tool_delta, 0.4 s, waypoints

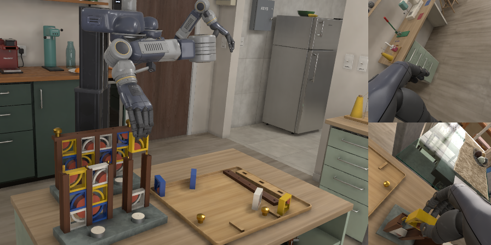R -104 334 1007, -2 100 3, 63 4 -78, 15, tips 16 34 125, 23 65 125, 4 65 123, -12 79 121, -26 87 109. L 200 160 1934, 0 100 0, -100 0 9, 96, tips 15 12 123, 21 -106 124, 4 -106 125, -13 -107 122, -28 -104 102. Base. Camera 604, 2 28 96, 100 -7 0

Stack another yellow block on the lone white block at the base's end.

R500500509500500500485t500514496i499493498m500494498r500499500l500500500 L500500500t500500500 B500500500
